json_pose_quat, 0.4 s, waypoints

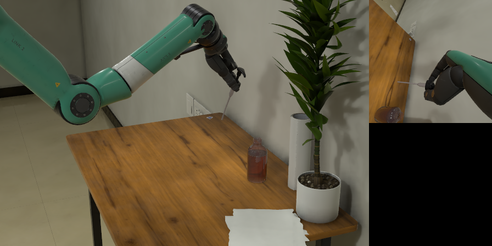R 819 214 278, 48 -13 -87, 38 92 7, 13, tips 22 36 153, 23 82 154, 9 56 79. Camera 133 -1316 800, 31 88 -36, 94 -34 -2
{"arm": {"position": [0.819, 0.214, 0.278], "rotation": [0.257, 0.198, 0.946, -0.017], "gripper": 0.013, "thumb": [0.022, 0.036, 0.153], "index": [0.023, 0.082, 0.154], "middle": [0.009, 0.056, 0.079]}}

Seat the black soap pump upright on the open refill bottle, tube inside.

{"arm": {"position": [0.876, 0.139, 0.277], "rotation": [0.331, 0.151, 0.927, -0.095], "gripper": 0.000, "thumb": [0.023, 0.044, 0.151], "index": [0.024, 0.073, 0.153]}}
